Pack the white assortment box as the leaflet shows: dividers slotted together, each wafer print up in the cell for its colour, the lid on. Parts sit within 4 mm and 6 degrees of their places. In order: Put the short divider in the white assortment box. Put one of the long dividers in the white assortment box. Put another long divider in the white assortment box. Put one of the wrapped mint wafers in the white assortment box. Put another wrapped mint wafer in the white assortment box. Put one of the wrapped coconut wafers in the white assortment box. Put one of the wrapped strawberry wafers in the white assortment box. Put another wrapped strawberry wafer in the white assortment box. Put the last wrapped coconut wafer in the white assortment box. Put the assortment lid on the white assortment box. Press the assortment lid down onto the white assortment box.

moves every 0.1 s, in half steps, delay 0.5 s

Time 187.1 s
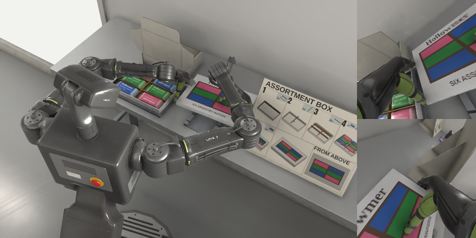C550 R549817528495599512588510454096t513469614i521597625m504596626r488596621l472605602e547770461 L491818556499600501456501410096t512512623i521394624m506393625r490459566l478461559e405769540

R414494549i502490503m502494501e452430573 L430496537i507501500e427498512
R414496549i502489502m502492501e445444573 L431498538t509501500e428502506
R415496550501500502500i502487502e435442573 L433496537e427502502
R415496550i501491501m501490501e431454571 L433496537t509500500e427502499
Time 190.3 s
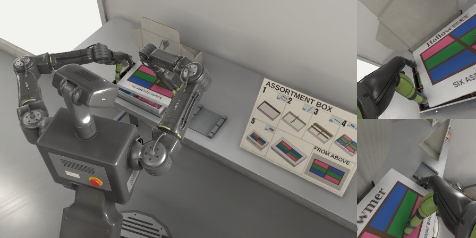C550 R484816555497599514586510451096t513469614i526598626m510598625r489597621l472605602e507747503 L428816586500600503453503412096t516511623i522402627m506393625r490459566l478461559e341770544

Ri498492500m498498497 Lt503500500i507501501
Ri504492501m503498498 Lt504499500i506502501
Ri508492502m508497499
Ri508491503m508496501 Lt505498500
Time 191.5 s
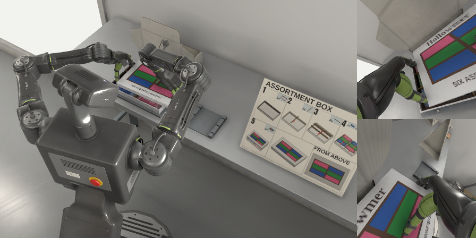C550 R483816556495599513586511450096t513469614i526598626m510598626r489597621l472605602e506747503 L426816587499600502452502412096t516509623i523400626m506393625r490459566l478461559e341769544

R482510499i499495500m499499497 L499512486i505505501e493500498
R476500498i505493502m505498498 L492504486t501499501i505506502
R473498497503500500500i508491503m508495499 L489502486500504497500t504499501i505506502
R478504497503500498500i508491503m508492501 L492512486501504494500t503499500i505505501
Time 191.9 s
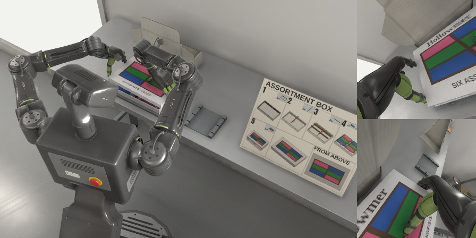C550 R474817560489599511584515447096t513469614i519598625m501597627r488596621l472605602e500750507 L418814592494600501450497413096t514509622i523401626m506393625r490459566l478461559e338768542

R483508498505500494500i507491503m507490503 L499520488503504490500t500499500i505503501
R487510500506500491500i505489503m504491504 L504526489504504489500t500500499i504501500
R494512502505500494500i501487503m500491504 L510526490503504490500t503501500
R501512502505500496500i496487502m494488502 L510520493501506494500t500501500i504500499
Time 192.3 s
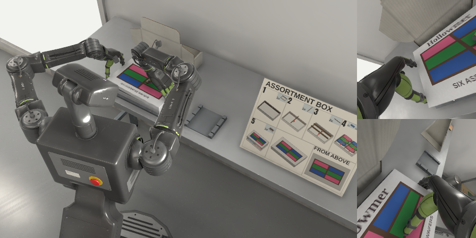C550 R471820559489599512584516448096t513469614i518600624m502600623r488598621l472605602e498751508 L416817591493600500450497414096t515509623i523402626m506393625r490459566l478461559e335768541

R508506497i492491501m493487500 L503510498t504501500i505496499
R511500492i492497500m493491499 L497500500t501500500i505493498
R513496488i492501498m493497497 L491490502t502502500i504491497
R513488488i495507497m495503497 L491480502t500504500i503492497
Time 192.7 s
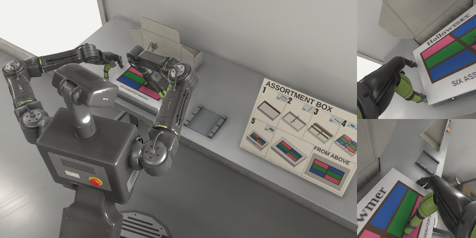C550 R470822558495599514584511448096t513469614i526599626m510599626r489598621l472605602e496752509 L414821591499600503450502413094t515507623i524404627m506393625r490459566l478461559e331771539

R510470490i502504498m499508496 L496468501t499504500i502491497
R504460495i505501500m503506499 L502462496t498502500i497493498
R492458503i505498501m504503501 L511464492
R483470510i503499501m503500502 L519474486t499500500i496498499
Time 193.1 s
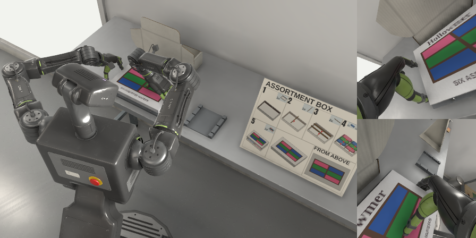C550 R472823558497599515585511448096t513469614i518594627m502592627r488593622l472605602e497752508 L414824591500600503449503414096t517508623i526402627m506393625r490459566l478461559e330773539

R473484517 L526486481i498500500
R470496520 L529494479
R469500518 L529498479e517496510
R475500513 L522500483e513494508
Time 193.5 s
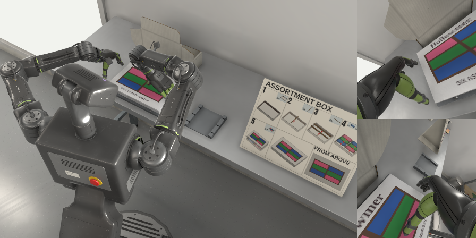C550 R473817557496599515585511448096t513469614i519598625m501598623r488593622l472605602e500749507 L413817592501600503448503415096t516512623i526395625m506393625r490459566l478461559e329771538

hold
R499496498
hold
hold
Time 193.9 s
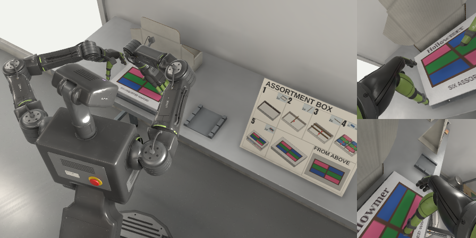C550 R467815561496599515585511448096t513469614i521597625m503598625r489593622l472605602e494749508 L418815588501600503448503415096t515512623i524395625m506393625r490459566l478461559e332770540

hold
hold
hold
R505500496 L505496496
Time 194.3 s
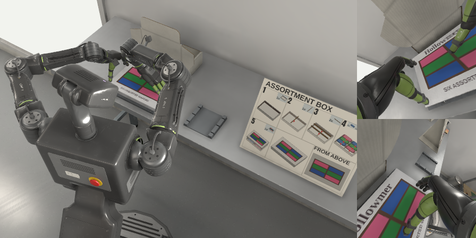C550 R465815562496599515585511448096t513469614i521597625m503598625r489592622l472605602e490750510 L420815587501600503448503415096t515512623i524395624m506393625r490459566l478461559e334769541

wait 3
R504508499 L499512496
R507518500 L499526496
R507520500 L499528496
R504516499 L502520496
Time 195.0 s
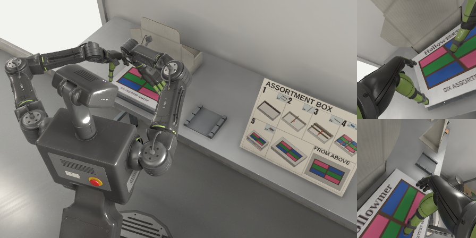C550 R465815562496599515585511448096t513469614i521597625m503598625r489592622l472605602e490750510 L421815587501600503448503415096t515512623i524395624m506393625r490459566l478461559e334769541

R503512498e502518503 L502514496
R500514497m501500501e504524505 L500510497
R502514499m502501502 L502508499
R500510500m502500503 L502502499
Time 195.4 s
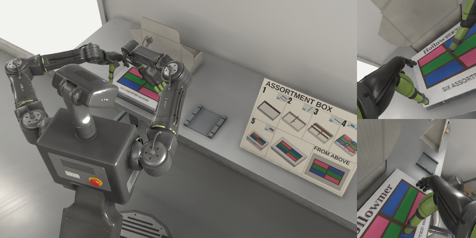C550 R466817563496599515585511448096t513469614i521597625m503598625r489592622l472605602e490751510 L421818586501600503448503415096t515512623i524394624m506393625r490459566l478461559e334770541

R500492500m501500503 L500484497
R498470497 L499464496
R493450488m500502501 L493444488502500499500
R487438475m499501499e496442485 L487436475
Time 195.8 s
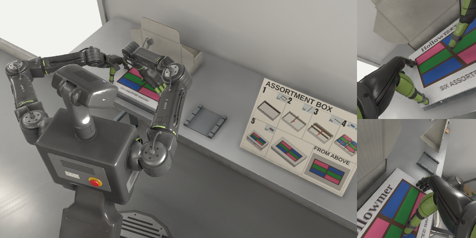C550 R466819562497599515585510448096t513469614i521597625m504596624r489592622l472605602e491754510 L421821586501600503448503415096t515513623i524394624m506393625r490459566l478461559e334772541

R480436463e491432482 L479436461
R475440456e494444482 L473442457
R476452461m500500499e494458485 L477452462
R483464470e490464487 L483466470
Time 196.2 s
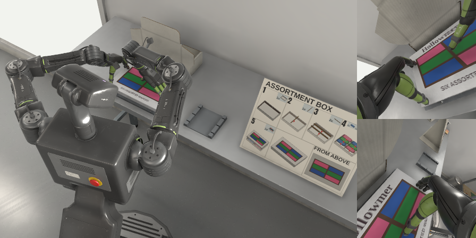C550 R466817563497599514585510448096t513469614i521597625m505596627r489592622l472605602e491753510 L421818586501600503448503415096t515513623i524394624m506393625r490459566l478461559e334770541

R492482483e491478492 L491480482
hold
R500498497
hold
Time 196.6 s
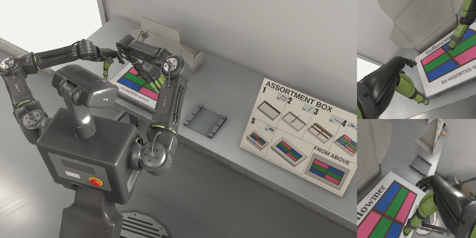C550 R462804556496599516585511448096t513469614i521597625m504597626r489592622l472605602e491740506 L416806580501600504448504415096t515513623i524394624m506393625r490459566l478461559e329765538

hold
hold
hold
hold
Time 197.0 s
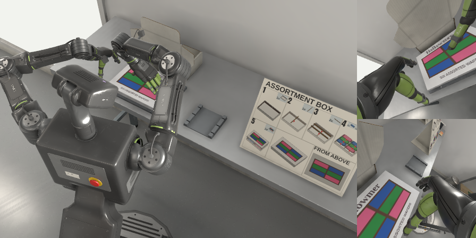C550 R459800552496599515585511448096t513469614i521597625m504597625r489592622l472605602e489735504 L414801576501600504448504415096t515513623i524394624m506393625r490459566l478461559e326764536

hold
hold
hold
hold
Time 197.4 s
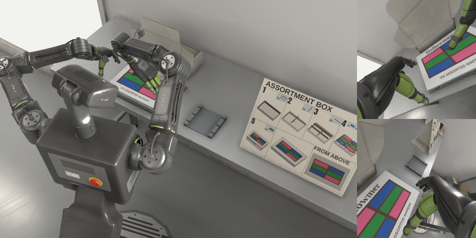C550 R459799552496599515585511448096t513469614i521597625m504597625r489592622l472605602e489735504 L414801576501600503448503415096t515513623i524394624m506393625r490459566l478461559e326764536

hold
hold
hold
hold
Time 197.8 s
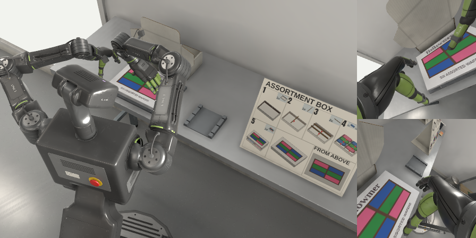C550 R459799552496599515585511448096t513469614i521597625m504597625r489592622l472605602e489735504 L414801576501600503448503415096t515513623i524394624m506393625r490459566l478461559e326764536

done
